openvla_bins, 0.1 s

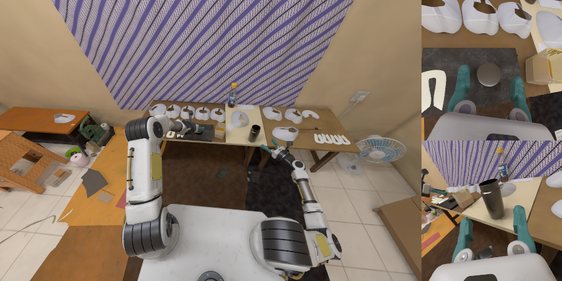R 341 18 831, -50 -63 60, 86 -39 32, 72. L -91 -89 925, 28 -11 95, 92 30 -24, 72. Camera 738, 0 -63 -77

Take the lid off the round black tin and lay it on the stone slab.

128 128 128 128 128 128 255 125 127 119 128 128 128 255
